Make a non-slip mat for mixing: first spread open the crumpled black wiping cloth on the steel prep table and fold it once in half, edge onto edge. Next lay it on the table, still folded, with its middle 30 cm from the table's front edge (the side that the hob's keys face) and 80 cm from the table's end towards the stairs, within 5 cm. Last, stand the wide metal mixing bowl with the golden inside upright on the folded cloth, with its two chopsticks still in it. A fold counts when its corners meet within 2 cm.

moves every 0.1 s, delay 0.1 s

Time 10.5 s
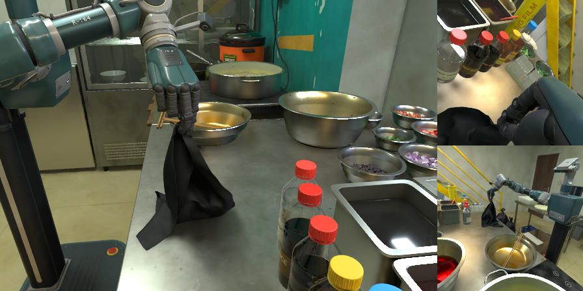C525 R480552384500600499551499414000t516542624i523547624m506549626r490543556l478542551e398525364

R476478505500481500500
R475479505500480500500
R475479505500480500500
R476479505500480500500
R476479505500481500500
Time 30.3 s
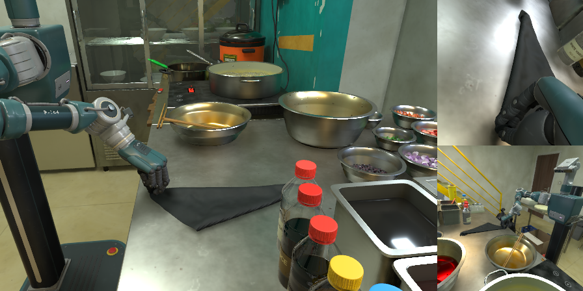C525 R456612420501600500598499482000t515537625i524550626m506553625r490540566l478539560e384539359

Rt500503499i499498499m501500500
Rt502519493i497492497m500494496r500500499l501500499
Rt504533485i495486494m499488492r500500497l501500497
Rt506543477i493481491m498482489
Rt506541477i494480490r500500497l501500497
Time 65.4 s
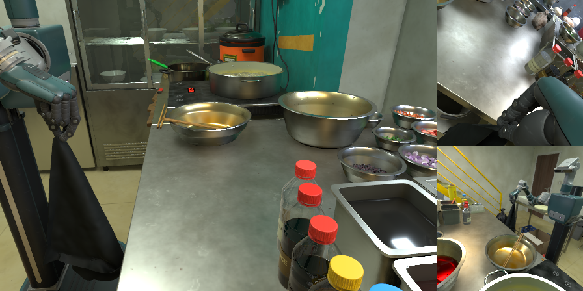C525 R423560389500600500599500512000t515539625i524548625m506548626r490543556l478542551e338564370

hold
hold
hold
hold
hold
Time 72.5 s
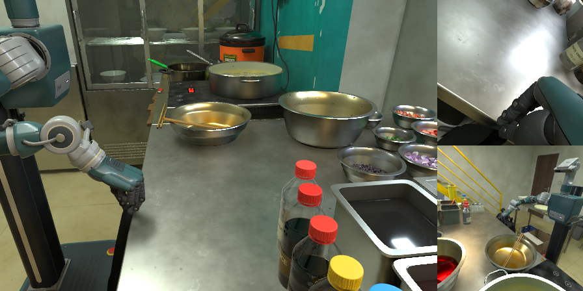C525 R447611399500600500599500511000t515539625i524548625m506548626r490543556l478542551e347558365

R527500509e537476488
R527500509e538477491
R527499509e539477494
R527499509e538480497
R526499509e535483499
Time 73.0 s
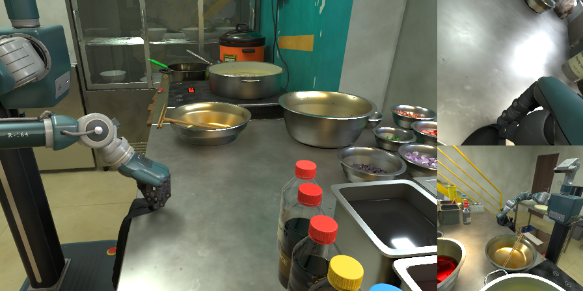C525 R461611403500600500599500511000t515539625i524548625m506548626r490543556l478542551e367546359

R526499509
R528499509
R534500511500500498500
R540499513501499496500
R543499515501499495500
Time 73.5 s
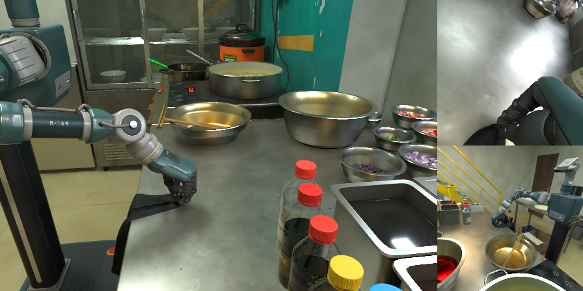C525 R479611408501600500599499511000t515539625i524548625m506548626r490543556l478542551e391537361

R543498514500499495500e540494512
R543499514500499495500
R543498514501499495500
R544498514501499495500
R544498513500500495500
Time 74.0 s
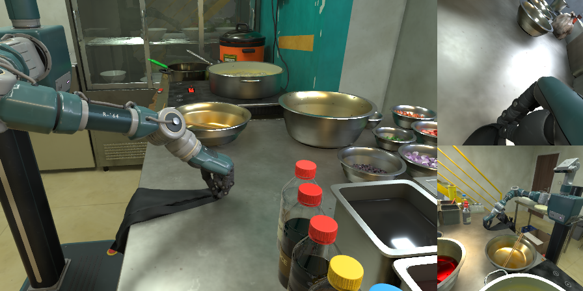C525 R500611414508600501599492513000t515539625i524548625m506548626r490543556l478542551e408534367

R543499514500500495500
R543498514501499495500
R543499514501499495500e533501525
R544498513500499495500e533500528
R543499514500499495500e532501530
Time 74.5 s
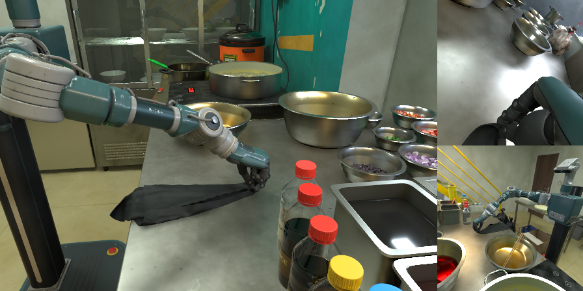C525 R525611422516599503598484515000t515539625i524548625m506548626r490543556l478542551e429534381

R543498514500500495500
R543498513500500495500
R541499512500499495500
R534500510
R525501508500500498500
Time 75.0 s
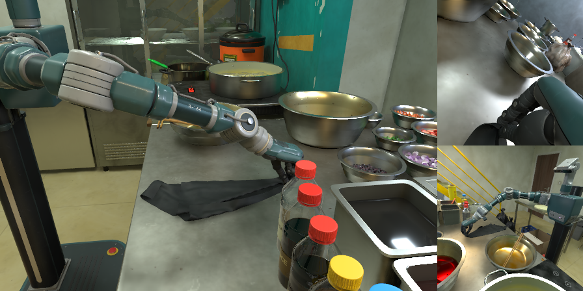C525 R546611428522597504596477516000t515539625i524548625m506548626r490543556l478542551e441536394

R513500505
hold
hold
hold
hold
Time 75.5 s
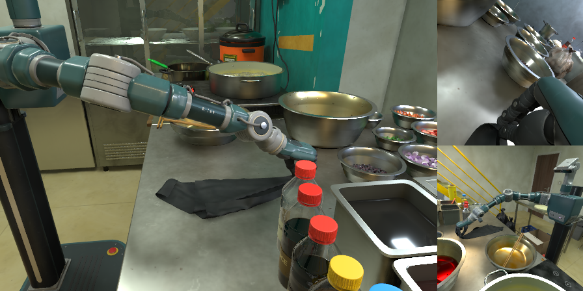C525 R553611429524597504596476516000t515539625i524548625m506548626r490543556l478542551e445539401

hold
R496500501
hold
hold
hold
R491477500500501501500
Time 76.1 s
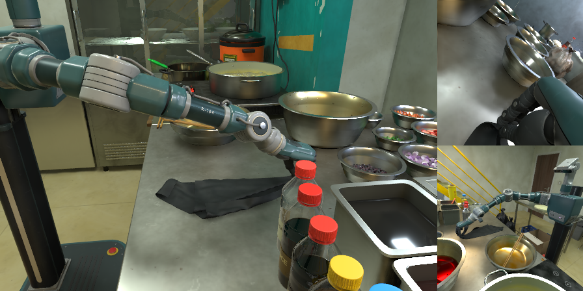C525 R553611429524597504596476516000t515539625i524548625m506548626r490543556l478542551e445539400

R483455498500502502500e488470482
R479441497500502502500e483462479
R478444497499502503500
R479445497499502503500
R477446496499502503500
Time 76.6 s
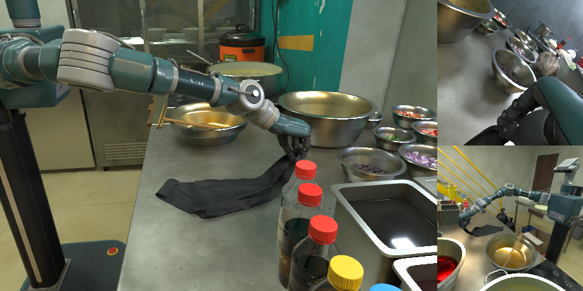C525 R546592428521598503597478514000t515539625i524548625m506548626r490543556l478542551e438526393

R474447494500502504500e479478483
R471448493500501504500e478480483
R468451492500500504500e476481483
R465453491499500504500e475486482
R462456489499500505500e474490482
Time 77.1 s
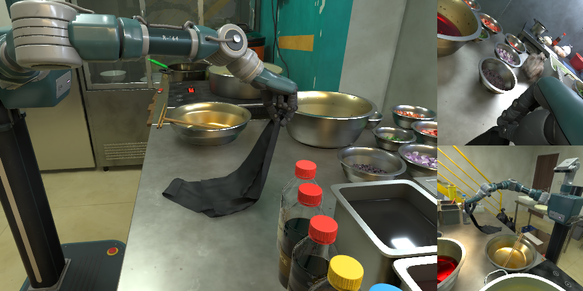C525 R533566424516599502598484511000t515539625i524548625m506548626r490543556l478542551e427514383

R460457489499500505500e474492483
R460458488500500505500
R460458489500500505500
R460459488499500505500
R459459488499499505500
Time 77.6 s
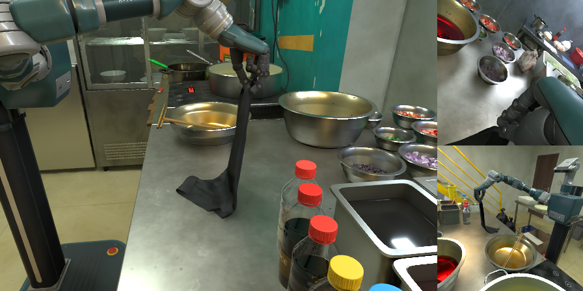C525 R514544418509600501599491511000t515539625i524548625m506548626r490543556l478542551e413511374

R457460488499499505500e478497490
R455463488499500505500e478498490
R453468487499500504500e477502489
R450473486500500503500m497480486
R447480485500500503500
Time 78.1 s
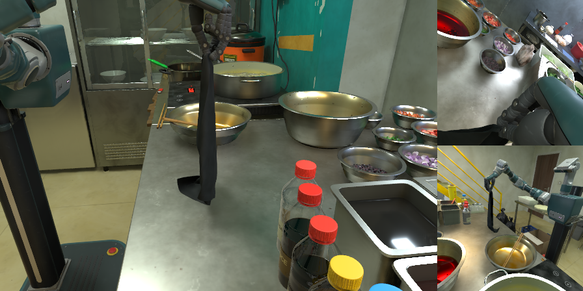C525 R492526411503600500599498511000t515539625i524548625m506548626r490543556l478542551e402510369

R445486485
R444491485
R443495484
R443500485
R444506486500499501500
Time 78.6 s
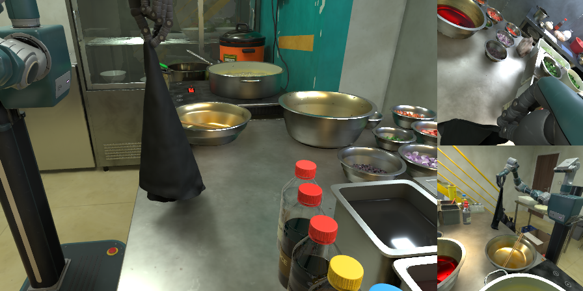C525 R462519402501600500599499511000t515539625i524548625m506548626r490543556l478542551e387526361

R446514487
R447522488e472543495
R450529489e465545498
R452535490e458543502
R457540493e450544506
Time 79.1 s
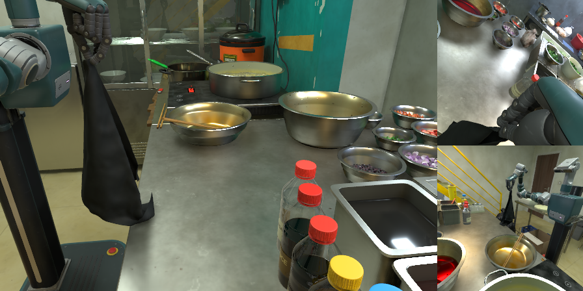C525 R438528396501600500599499511000t515539625i524548625m506548626r490543556l478542551e377543359

R464544497500500502500e443536511
R475549502499500506500e442522513
R486552507499500510500e446504513
R495555510499500512500e457494511
R499552511499500511500e471495508
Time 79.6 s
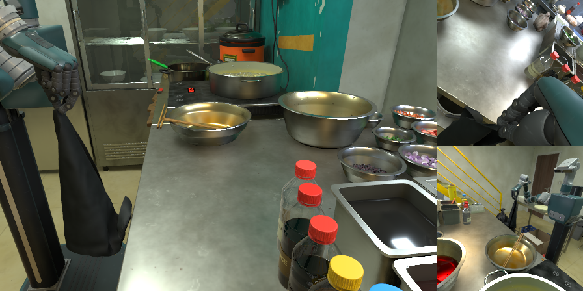C525 R422554396491600499599509511000t515539625i524548625m506548626r490543556l478542551e346556365

R500534508499500507500
R500513504
hold
hold
hold
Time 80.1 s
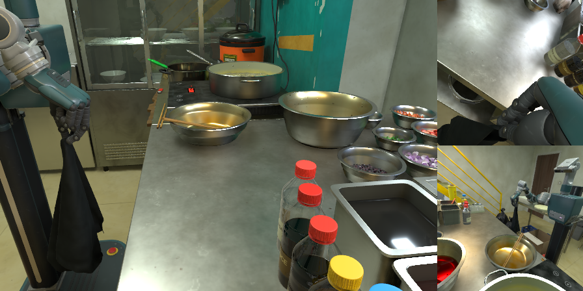C525 R421566398483598498598517511000t515539625i524548625m506548626r490543556l478542551e343556366

hold
R501500501
R503500501
hold
hold
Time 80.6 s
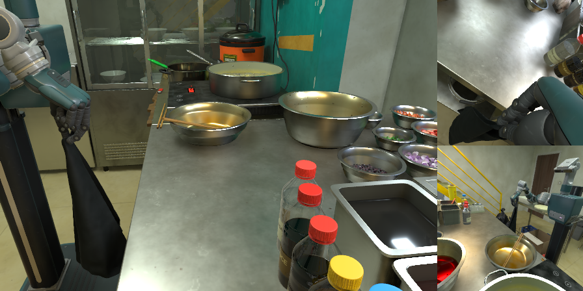C525 R422566398483599498598517511000t515539625i524548625m506548626r490543556l478542551e343555365

hold
hold
hold
hold
hold
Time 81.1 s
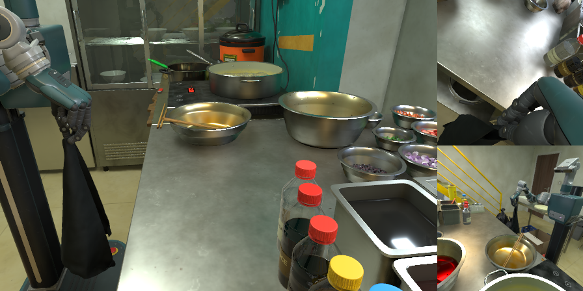C525 R422566398483599498598517511000t515539625i524548625m506548626r490543556l478542551e343555365

hold
hold
hold
hold
hold
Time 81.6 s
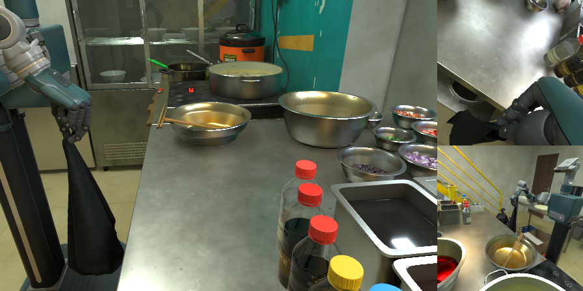C525 R422566398483599498598517511000t515539625i524548625m506548626r490543556l478542551e343555365

hold
hold
hold
hold
hold
